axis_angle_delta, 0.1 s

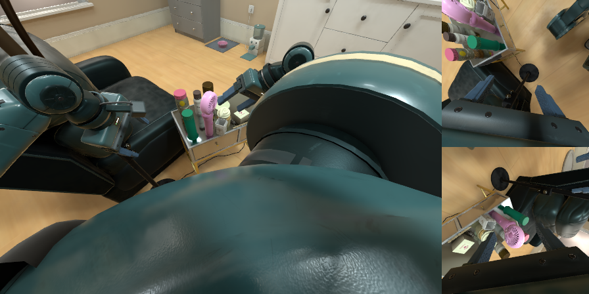R 297 -366 256, 61 32 -73, 32 74 60, 82. L 410 -98 253, 15 -29 -94, -48 82 -33, 87. Camera 76 -54 569, 37 -43 -83, -76 -65 0

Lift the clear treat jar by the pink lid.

right position: 2.2 1.9 -2.3; rotation: 0.81 -0.45 -0.38 17.2
left position: 2.2 -2.0 -1.2; rotation: -0.64 0.02 0.76 13.7
